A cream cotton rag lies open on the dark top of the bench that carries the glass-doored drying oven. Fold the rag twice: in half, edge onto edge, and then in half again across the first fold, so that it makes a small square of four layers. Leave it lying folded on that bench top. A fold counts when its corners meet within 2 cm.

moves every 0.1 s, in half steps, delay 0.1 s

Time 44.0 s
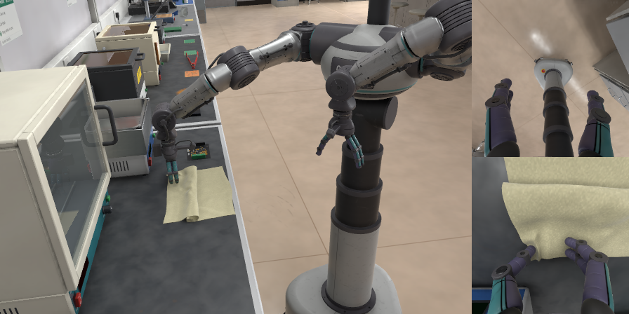C528 R449640491500600499521499402034t500477596i508522597m492522597e496571502 L551611453500600500421500562083t500550596i508451597m492451597e593537435

Ri500499500
Rt500501500
Rt500504500i500496500m500497500
Rt500505500i500495500m500495500
Rt500505500i500495500
Rt500505500i500495500m500495500
Rt500505500i500495500m500495500
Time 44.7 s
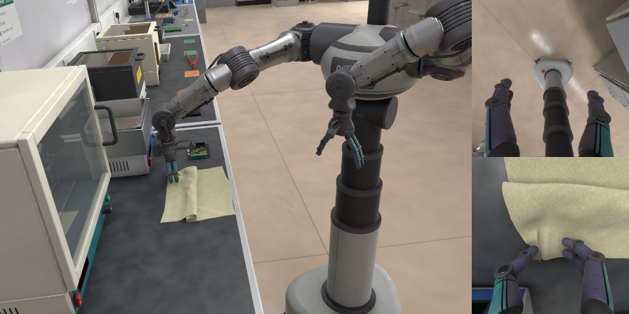C528 R449640491500600499521499402025t500481596i508518597m492518597e496571502 L551611454500600500421500562083t500550596i508451597m492451597e593537434

Rt500505500i500495500m500495500
Rt500505500i500495500m500496500
Rt500505500i500495500m500496500
Rt500505500i500495500m500496500
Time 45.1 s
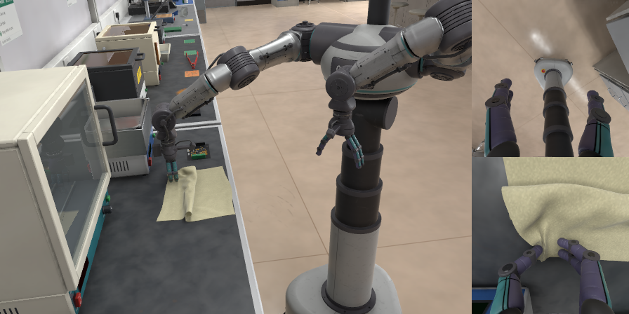C528 R449640491500600499521499402015t500486596i508513597m492513596e496571502 L551611453500600500421500562083t500550596i508451597m492451597e593537434

Rt500504500i500495500m500496500
Rt500504500i500495500m500496500
Rt500504500i500495500m500496500
Rt500504500i500495500m500496500
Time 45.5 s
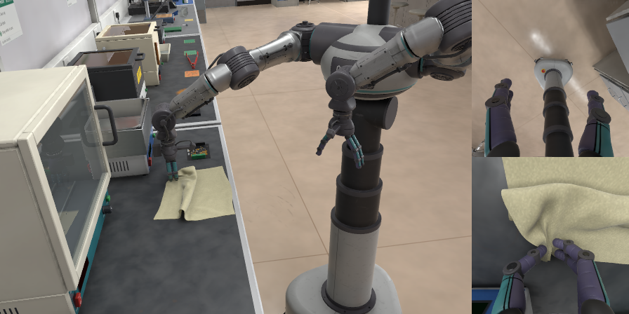C528 R449640491500600499521499402006t500491596i508508597m492509596e496571502 L551611453500600500421500562083t500550596i508451597m492451597e593537435

Rt500504500i500495500m500496500
Rt500504500i500495500m500496500
Rt500504500i500495500m500496500
Rt500500499i500494500m500495500
Ri500498500m500494500
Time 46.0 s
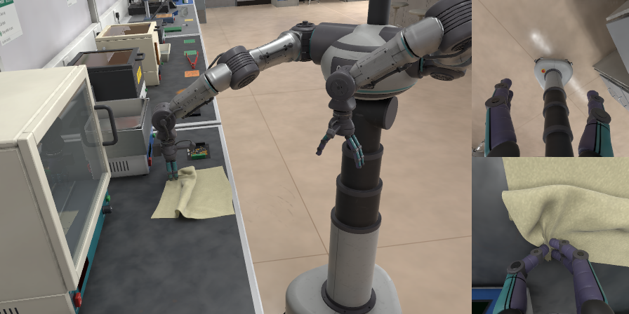C528 R449640491500600499521499402000t500493597i508504598m492505597e496571502 L551611453500600500421500562083t500550596i508451597m492451597e593537434

Rt500500499i500499499m500494499
Rt500503499i500497499m500498499
Rt500508497i500493497m500496497
Rt500512495i500490496m500493496
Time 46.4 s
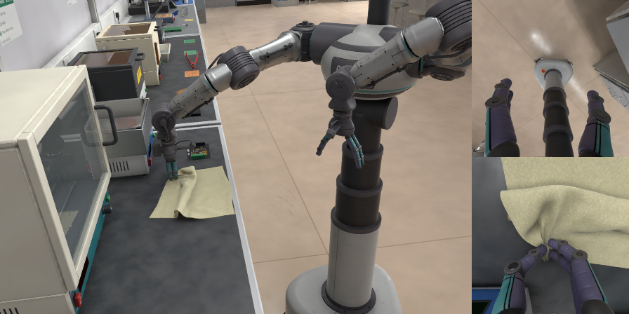C528 R449640491500600499521499402000t500491596i508502597m492502597e496571502 L551611453500600500421500562083t500550596i508451597m492451597e593537435

Rt500513494i500490495m500492495
Rm500492496
hold
hold
R500486502
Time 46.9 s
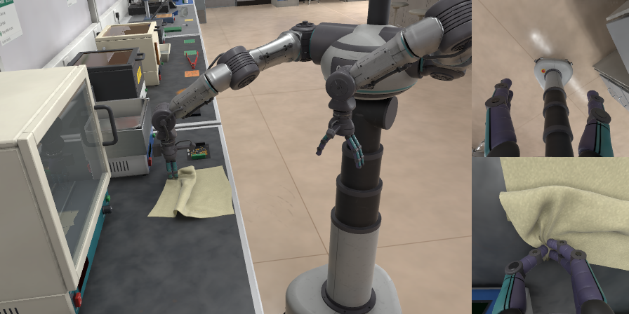C528 R449640491500600499521499402000t500492596i508501597m492502596e496571502 L551611453500600500421500562083t500550596i508451597m492451597e593537434

R502470502
R502460500500494500500t500511495
R504460500500486502500
R506470501500478500500
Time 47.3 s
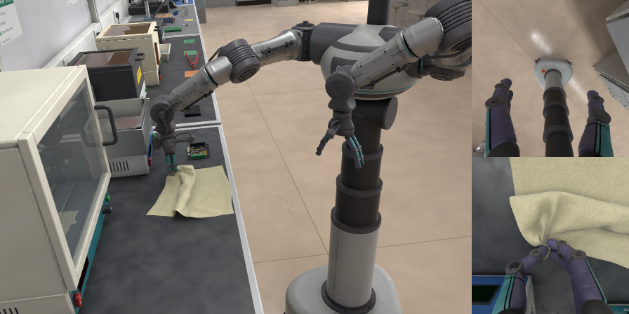C528 R449633491500600499525499403000t500492596i508501597m492502596e498564500 L551611453500600500421500562083t500550596i508451597m492451597e593537435

R506478501500476500500
R506482501500474500500
R508482501500474500500
R508482503500474500500
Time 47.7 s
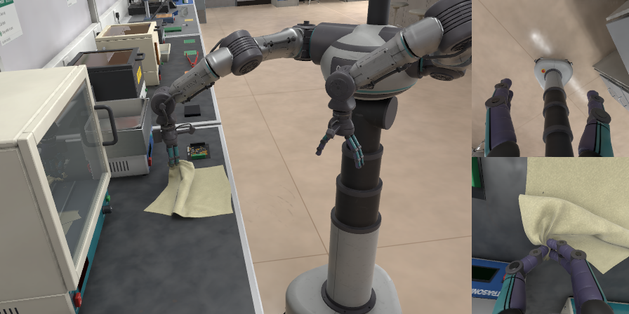C528 R450629491500600499541499409000t500493596i508501597m492502596e499561499 L551611453500600500421500562083t500550596i508451597m492451597e593537435

R506482503500474500500e502476502
R506486501500476500500
R504488500500480500500
hold
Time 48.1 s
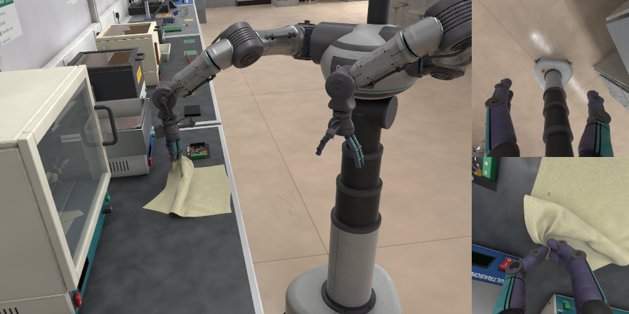C528 R451626492500600499557499418000t500493596i508501597m492502596e500556499 L551611453500600500421500562083t500550596i508451597m492451597e593537434

R502496500
hold
hold
R502496502494490501500
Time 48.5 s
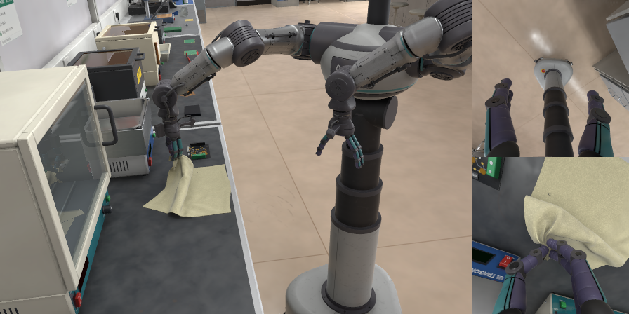C528 R452625492501600499560499420000t500493596i508501597m492502596e500555499 L551611453500600500421500562083t500550596i508451597m492451597e593537434

R501494506489482505500
R501490508487476507500
R503488506485472507500
R503488506485472507500
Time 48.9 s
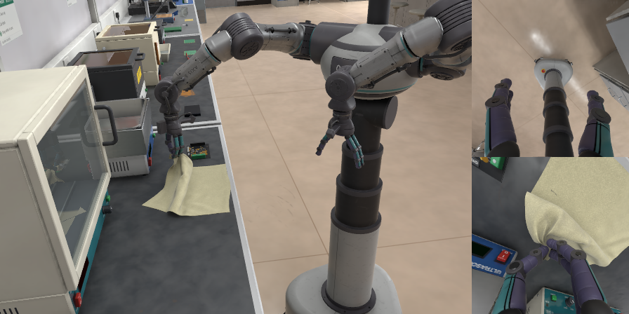C528 R452623493498599490573495431000t500493596i508501597m492502596e499550501 L551611453500600500421500562083t500550596i508451597m492451597e593537434

R503490508485472509500
R503490506485472509500
R503488506485474511500
R501488508485474511500
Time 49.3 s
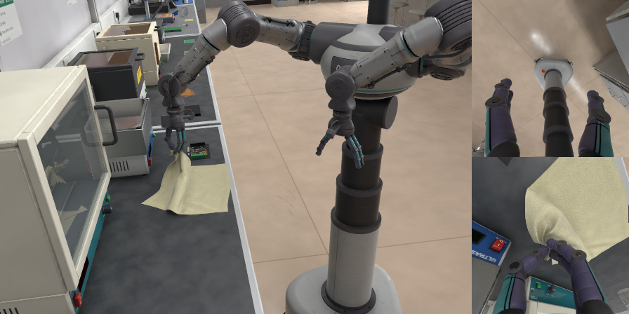C528 R453621494495598479584493446000t500493596i508501597m492502596e498545505 L551611453500600500421500562083t500550596i508451597m492451597e593537434

R503488508487472511500
R503488506487472513500e488476543
R503488506486474515500
R503490506486474515500
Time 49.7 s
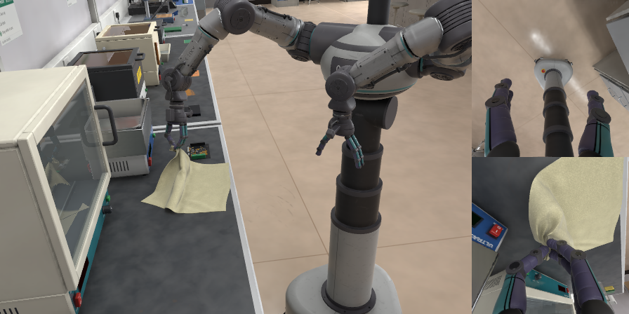C528 R453619495492594467594496465000t500493596i508501597m492502596e496539513 L551611453500600500421500562083t500550596i508451597m492451597e593537434

R503490506486474515500
R501490506489478513500
R501492506491484509500
R502496502495490506500
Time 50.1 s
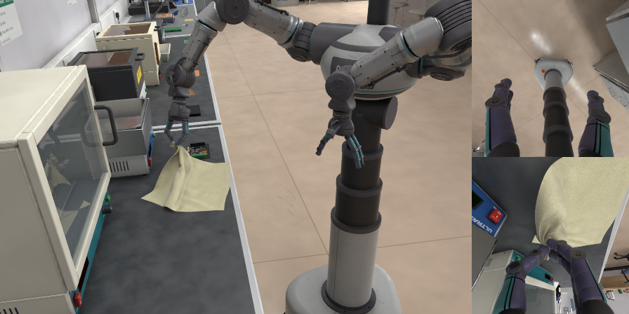C528 R453617496489590457598504482000t500493596i508501597m492502596e494536522 L551611454500600500421500562083t500550596i508451597m492451597e593537435

hold
hold
R504500502496492504500
R508500505491484509500
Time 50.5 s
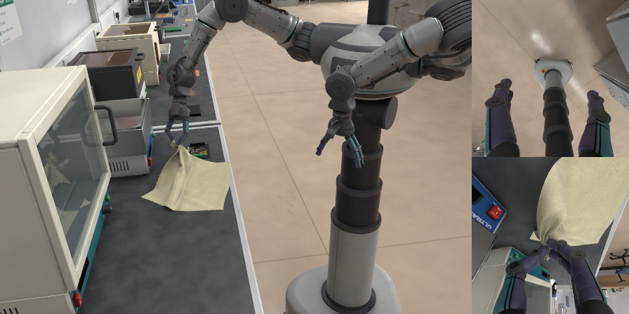C528 R454616496489588454599506487000t500493596i508501597m492502596e493536526 L551611453500600500421500562083t500550596i508451597m492451597e593537434

R511502507487480513500
R515502508484476514500
R516502506484474516500
R516502506486474519500
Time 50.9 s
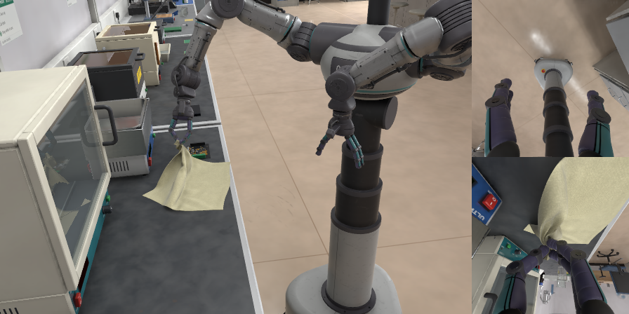C528 R457617497488581443599516503000t500493596i508501597m492502596e490537539 L551611454500600500421500562083t500550596i508451597m492451597e593537435

R516502506486476519500
R516502506484478518500
R516504506484478520500
R513504507486478523500
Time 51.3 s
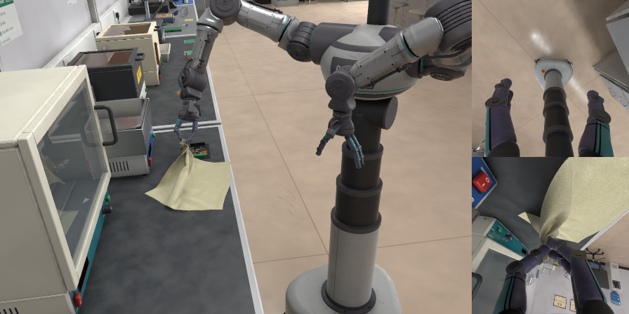C528 R459617498488574434594529515000t500493596i508501597m492502596e489541549 L551611453500600500421500562083t500550596i508451597m492451597e593537434

R514502505486478523500
R516502506484478522500
R516504506484480522500
R516506506486482523500e506534535
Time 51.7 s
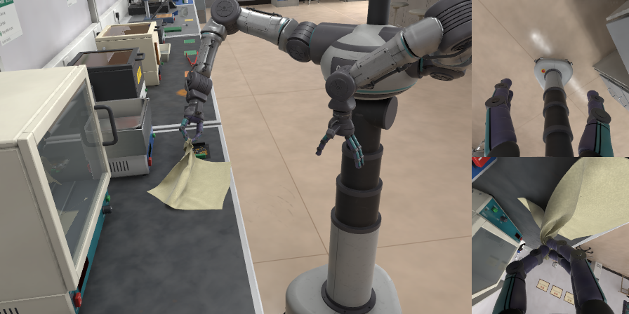C528 R463618499488562422583549527000t500493596i508501597m492502596e490551564 L551611454500600500421500562083t500550596i508451597m492451597e593537434

R516506504485482525500e507530529
R514506503485482525500e509532529
R514508503485484527500e508532523
R514508503485484527500e505528515
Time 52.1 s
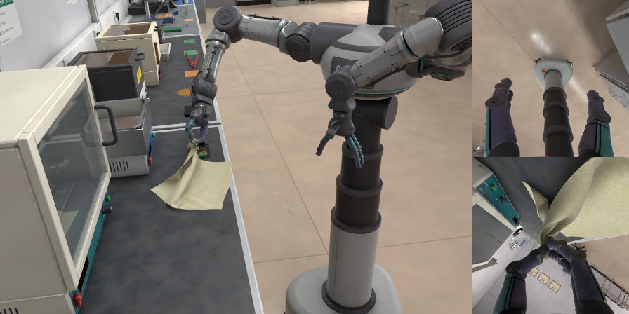C528 R466619500488552416570564530000t500493596i508501597m492502596e491556569 L551611454500600500421500562083t500550596i508451597m492451597e593537434

R514508503485486527500e505526511
R514510503485486529500e501522506
R516510504485488529500e502520504
R516508504485488529500e502522504
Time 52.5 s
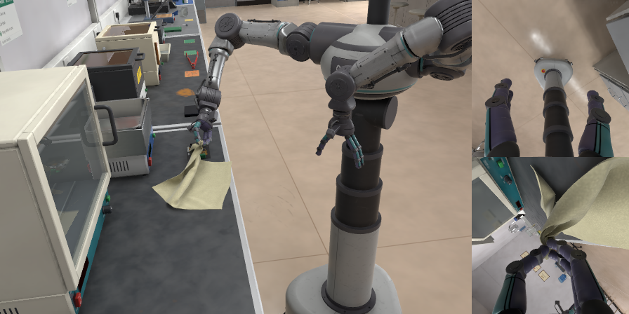C528 R469621501488538408550582528000t500493596i508501597m492501596e492563572 L551611454500600500421500562083t500550596i508451597m492451597e593537434

R514508501483488528500e502524502 Le500500500
R514508503485490529500
R512508503487494525500
R510506501490496519500
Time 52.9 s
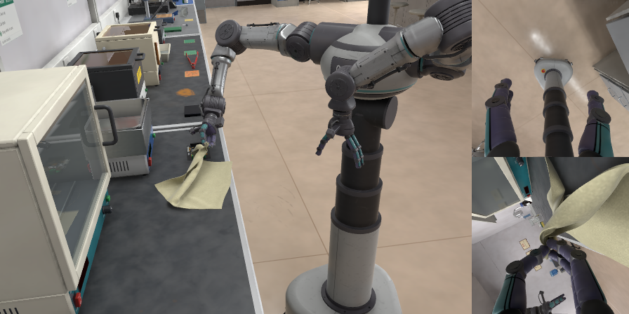C528 R472623501488526404532592521000t500493596i508501597m492501596e493567572 L551611453500600500421500562083t500550596i508451597m492451597e593537434

R506502501495496510500
hold
R500500500500500500500
hold
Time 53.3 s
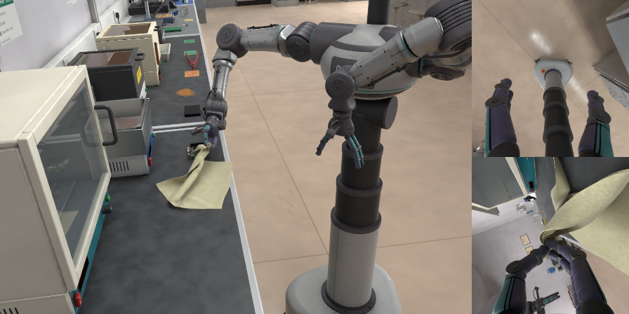C528 R473623501489522403525595519000t500493596i508501597m492501596e493570573 L551611454500600500421500562083t500550596i508451597m492451597e593537434

R502500500
R514504501499500506500
R526510503499502514500
R528510501497502514500
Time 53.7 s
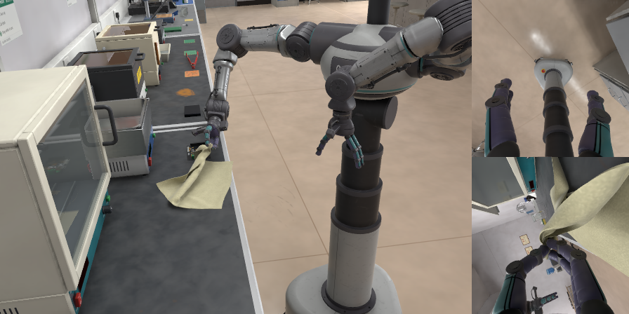C528 R475624501488522403522596519000t500493596i508501597m492501596e493570573 L551611453500600500421500562083t500550596i508451597m492451597e593537434

R526510501497500512500e505516507
R524510502497500510500e531540533
R522514504499502512500e549556547
R519516512498504516500e559562548
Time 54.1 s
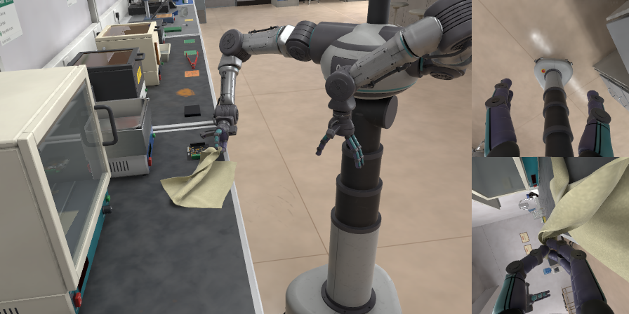C528 R480627501486518403515598516000t500493596i508501597m492501596e495574575 L551611453500600500421500562083t500550596i508451597m492451597e593537434

R517516510499504514500e545548529
R518518500499500508500e531538513
R510514499500500504500e518524506
hold
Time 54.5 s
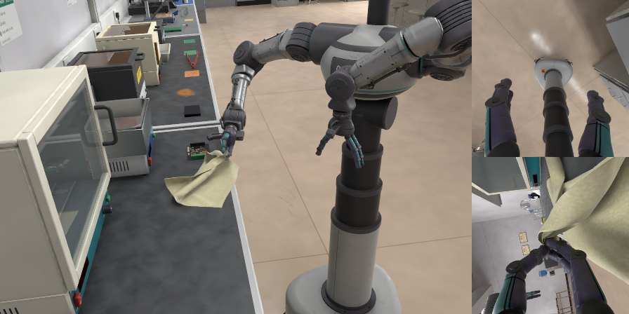C528 R484630502483516403507599515000t500493596i508501597m492501596e506585582 L551611453500600500421500562083t500550596i508451597m492451597e593537435

hold
hold
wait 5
R504500500
R514504503500502500500
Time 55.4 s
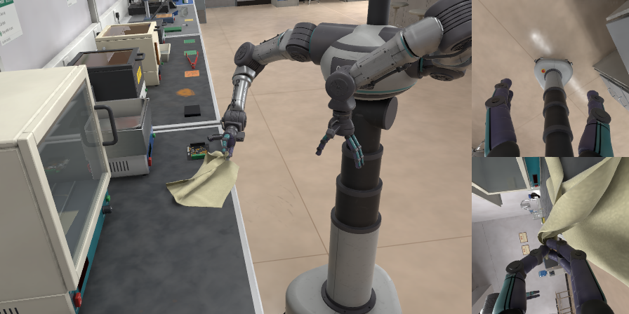C528 R484631502482516403507599515000t500493596i508501597m492501596e506586582 L551611454500600500421500562083t500550596i508451597m492451597e593537435

R521508508502506500500
R525508509502508500500
R523506508502506500500i500491496
R513502507t500507497i500495497m500497498
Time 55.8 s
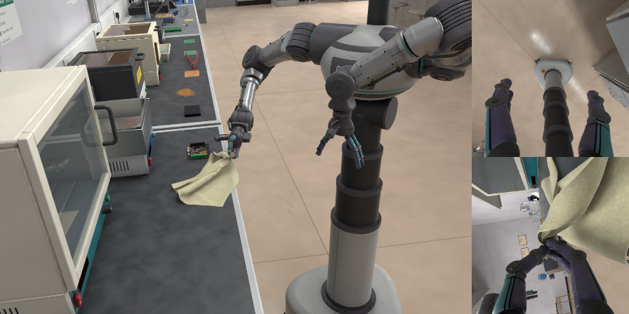C528 R488632504478517404507598516000t500493596i508501597m492501596e512590585 L551611454500600500421500562083t500550596i508451597m492451597e593537435

R507500511t500502499i500502499m500503500
R504500517t500498500i500507500m500507500
R506498523t500497500i500508500m500507500
R507498527i500507500m500506500
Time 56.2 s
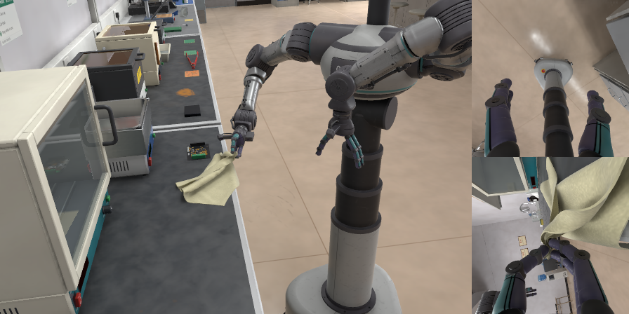C528 R490633507478517404507598516002t500492596i508505597m492506596e515590587 L551611454500600500421500562083t500550596i508451597m492451597e593537435

R507498531i500503500m500503500
R506498535500502500500t500496500i500504500m500504500
R508498535t500498500i500502500m500502500
R509498531t500495500i500505500m500505500
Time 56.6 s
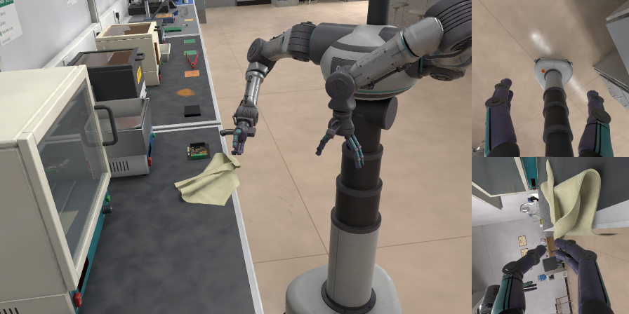C528 R492632514477517404507598516011t500488596i508511597m492511596e516585590 L551611454500600500421500562083t500550596i508451597m492451597e593537435

R507498527
R504498517
hold
hold
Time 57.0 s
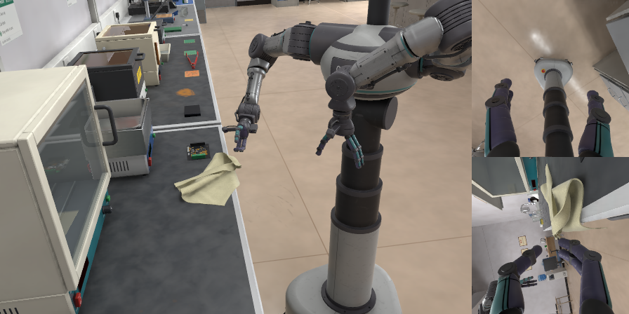C528 R493632518477517404507598516019t500485596i508515597m492514596e518582592 L551611454500600500421500562083t500550596i508451597m492451597e593537435

hold
R500488500503502486500t500496500i500504500m500504500e500484504
R500476500507506471500t500493500i500507500m500508500e499466508
R500466500513510455500t500490500i500510500m500510500e497448510
R500458500516514445500t500489500i500511500m500511500
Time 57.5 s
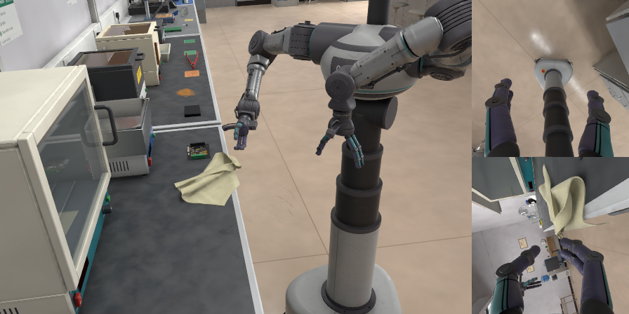C528 R493630518477522405518597518025t500481596i508518597m492518596e518578593 L551611454500600500421500562083t500550596i508451597m492451597e593537435

R500454498516518441500t500488500i500512500m500512500
R500456496516522441500t500488500i500512500m500512500
R497464492518526444500t500488500i500512500m500512500
R493474487518530444500t500489500i500512500m500512500
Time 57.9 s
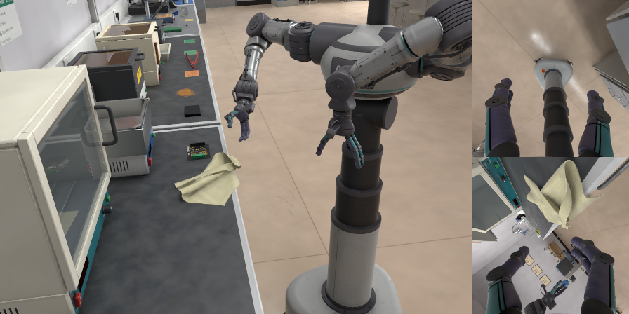C528 R493620518479546413564573524056t500466596i508533597m492533597e517562593 L551611454500600500421500562083t500550596i508451597m492451597e593537435

R490486481518536442500t500489500i500512500m500512500
R487496474520540440500t500490500i500510500m500510500e484530494
R487500471522544440500
R485502470524548444500
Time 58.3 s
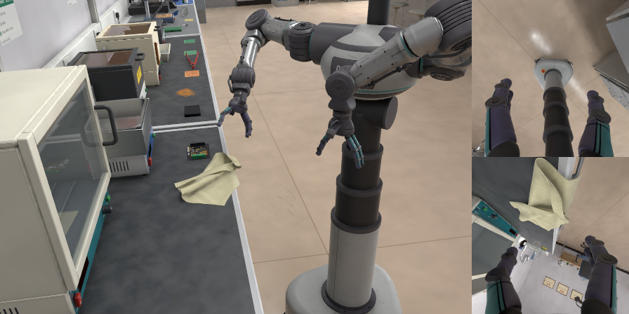C528 R491618514482564425590541513082t500453596i508547597m492547597e515564593 L551611454500600500421500562083t500550596i508451597m492451597e593537435

R485504470525550448500
R485506470525554450500
R485504470527558454500
R485504470526560458500
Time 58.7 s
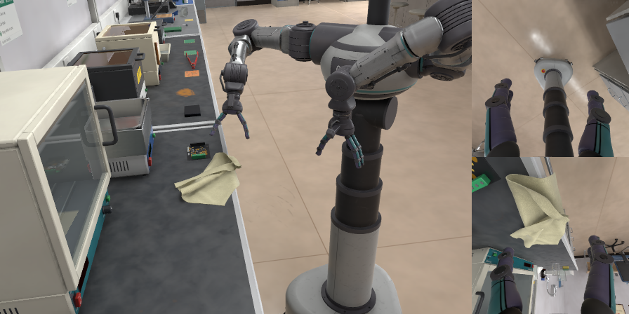C528 R488619508487582445598502480083t500450596i508549597m492549597e503569585 L551611454500600500421500562083t500550596i508451597m492451597e593537435

R485506468528562463500
R485506468530564465500
R485504468529566471500
R485504470529566475500
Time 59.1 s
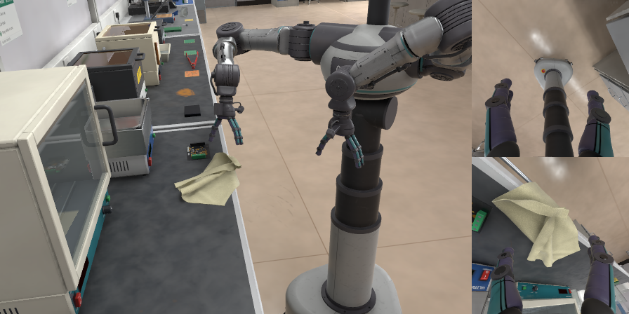C528 R484620502492595469576485437083t500450596i508549597m492549597e491567569 L551611454500600500421500562083t500550596i508451597m492451597e593537435

R487504471530566481500
R487504473530560485500
R490504479521546490500
R493502487515532495500
